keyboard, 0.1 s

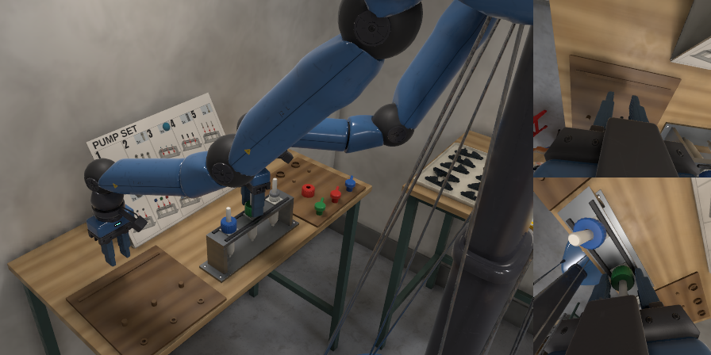R -17 777 1040, 0 100 1, -48 0 88, 46. L -329 823 896, 0 100 0, 66 0 76, 30. Base. Camera 1710, 1 55 83, 100 -2 0

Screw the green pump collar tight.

R> x4
